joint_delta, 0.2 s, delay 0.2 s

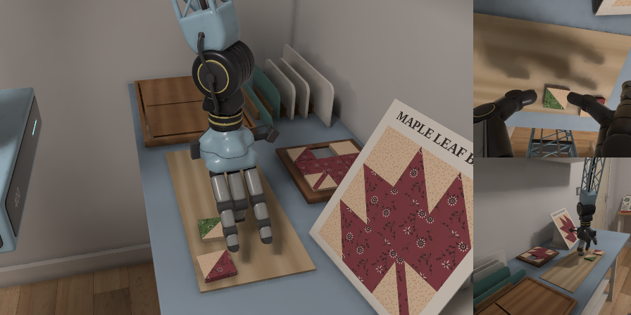R joints -36 36 -28 136 52 18 48, 497 75 54, 1 -3 -100, 7 -100 3, 52, tips 0 -39 161, 30 124 157, 0 37 163, -30 124 157. Torso joints 555. Camera 332 -595 598, 22 82 -53, 97 -26 1

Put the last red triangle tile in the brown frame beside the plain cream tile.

R584503458560683505186501t500500500i500500500m500500500r500500500
